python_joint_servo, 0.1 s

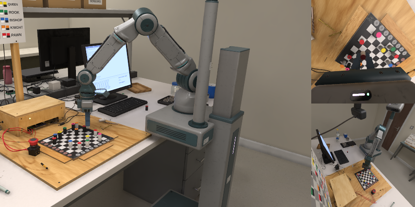R joints -68 40 -22 106 24 39 -15, 376 392 80, 0 1 -100, -72 69 1, 15. Torso joints 546. Base. Camera -580 1248 622, 53 -78 -33, -82 -57 6
arm.servo_j([-1.185, 0.696, -0.390, 1.844, 0.413, 0.676, -0.257])
arm.gripper.move(0.015)
torso.move(0.546)
base.move(0.000, 0.000, 0.000)

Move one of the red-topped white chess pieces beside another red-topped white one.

arm.servo_j([-1.177, 0.716, -0.378, 1.842, 0.422, 0.657, -0.263])
arm.gripper.move(0.000)
